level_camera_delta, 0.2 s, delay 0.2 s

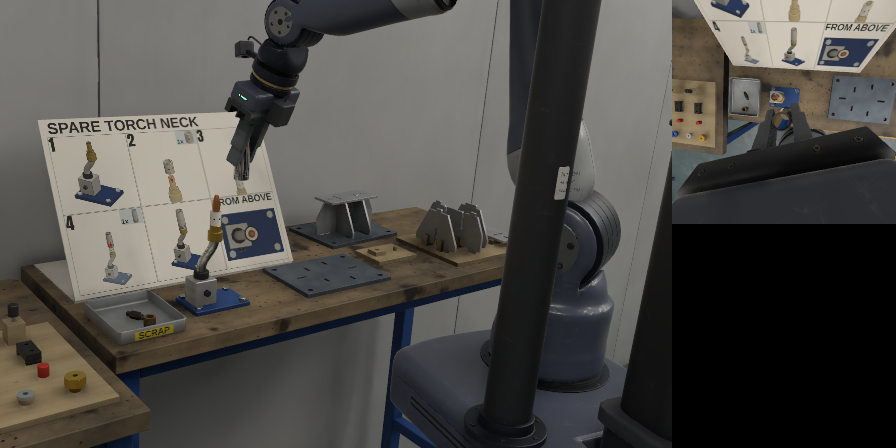R -125 262 1198, -33 92 20, 52 0 86, 22. Base. Camera 513, 2 29 96, 100 -8 0

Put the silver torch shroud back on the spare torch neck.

R463532502500498501478 B500500500
